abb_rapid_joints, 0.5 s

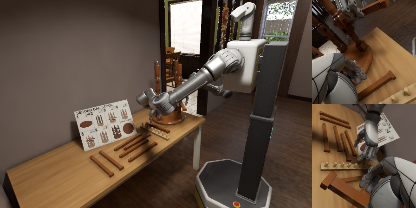R joints 18 17 -52 125 11 -87 25, 461 7 828, -1 -2 -100, 76 65 -2, 44, tips 14 21 134, 25 81 136, 6 81 135, -11 82 132. L joints 38 44 -49 88 90 -64 -61, 594 204 743, 0 0 -100, 7 100 0, 70, tips 12 -8 134, 25 -94 135, 6 -94 135, -11 -94 131. Torso joints 742. Base. Camera -198 1210 1411, 56 -73 -39, -80 -60 -4
T_ROB_R: MoveAbsJ [18.2,17.0,-52.0,125.3,10.7,-87.4,25.4], vmax, fine, tool0;
T_ROB_R: g_MoveTo 44.0;
T_ROB_R: Set_thumb [13.6,20.7,134.3];
T_ROB_R: Set_index [25.3,80.8,135.6];
T_ROB_R: Set_middle [6.5,81.0,135.1];
T_ROB_R: Set_ring [-11.3,81.6,131.7];
T_ROB_L: MoveAbsJ [38.2,44.3,-48.8,88.1,89.7,-64.5,-61.3], vmax, fine, tool0;
T_ROB_L: g_MoveTo 69.6;
T_ROB_L: Set_thumb [11.6,-7.9,133.7];
T_ROB_L: Set_index [24.7,-93.8,135.2];
T_ROB_L: Set_middle [6.4,-93.6,135.0];
T_ROB_L: Set_ring [-11.2,-94.3,131.4];
Set_torso [741.9];
Set_base [0.0,0.0,0.0];

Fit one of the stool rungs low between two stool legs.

T_ROB_R: MoveAbsJ [20.6,10.9,-68.7,124.2,-2.0,-92.0,39.0], vmax, fine, tool0;
T_ROB_R: g_MoveTo 44.5;
T_ROB_R: Set_thumb [13.9,20.6,134.4];
T_ROB_R: Set_middle [6.4,81.1,135.1];
T_ROB_R: Set_ring [-11.3,81.7,131.7];
T_ROB_L: MoveAbsJ [38.2,44.3,-48.8,88.0,89.7,-64.5,-61.3], vmax, fine, tool0;
T_ROB_L: g_MoveTo 70.1;
T_ROB_L: Set_thumb [11.1,-7.9,133.6];
T_ROB_L: Set_index [24.7,-93.9,135.3];
T_ROB_L: Set_middle [6.5,-93.4,135.3];
T_ROB_L: Set_ring [-11.2,-95.0,131.4];
Set_base [0.0,-0.2,0.0];
